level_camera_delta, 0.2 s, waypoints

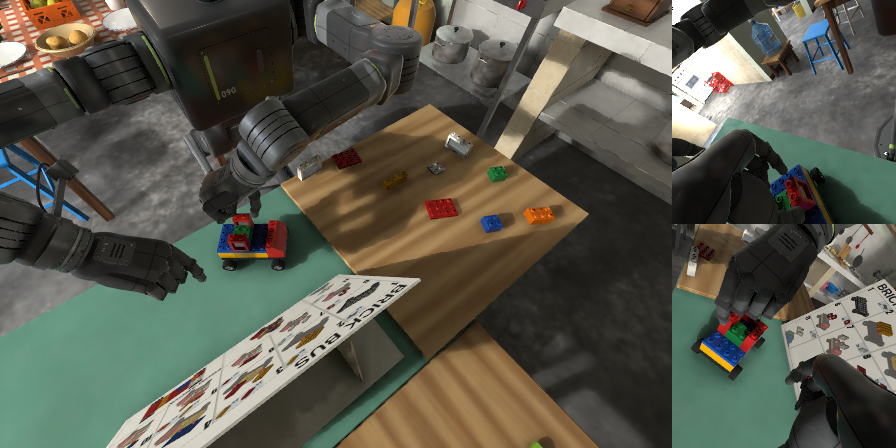R -275 480 208, 0 100 0, 100 0 6, 58, tips 15 -3 124, 15 96 125, 6 44 74, -10 40 66, -22 39 60. L -186 482 341, 1 100 -1, 100 -1 -1, 25, tips 15 -19 124, 15 -74 125, 7 -44 65, -10 -42 57, -22 -41 52. Base. Camera 592, 0 84 55, 100 1 0

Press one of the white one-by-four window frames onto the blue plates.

R500500500500500500499t500500500i500500500m500500499r500500500l501500499 L510478499500496500503t500502500i500497500m500501507r500501503l501501505 B500500500
